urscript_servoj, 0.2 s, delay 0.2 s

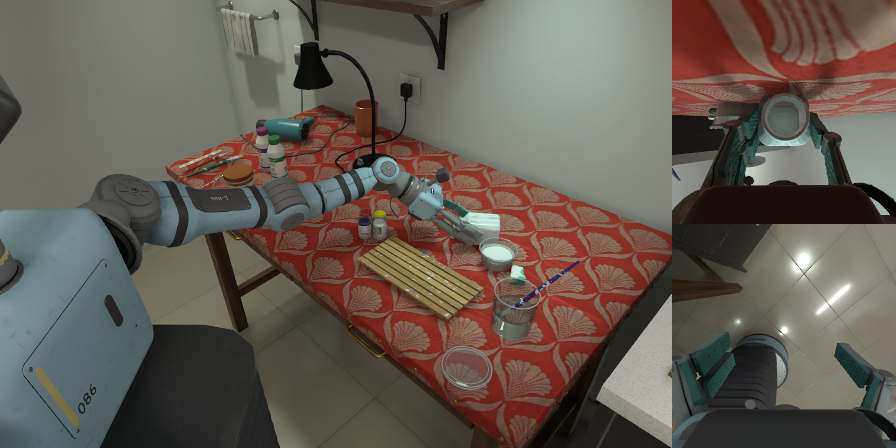R joints 70 0 45 0 -115 0, 553 -212 67, 0 0 -100, 0 -100 0, 120. L joints 51 41 33 71 -52 121, 614 519 35, 84 -12 -53, 15 99 0, 57. Torso joints 189. Camera 417 -304 651, -10 80 -59, 99 7 -7
servoj([1.2145, -0.0003, 0.7935, -0.0004, -2.0086, 0.0003]) # right
rq_move(0) # right
servoj([0.8840, 0.7191, 0.5680, 1.2442, -0.8990, 2.1126]) # left
rq_move(134) # left
set_torso([0.189])

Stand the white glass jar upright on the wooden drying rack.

servoj([1.2128, 0.0003, 0.7978, 0.0003, -2.0109, -0.0001]) # right
servoj([0.8572, 0.7533, 0.7078, 1.1955, -0.9694, 2.1687]) # left
rq_move(159) # left
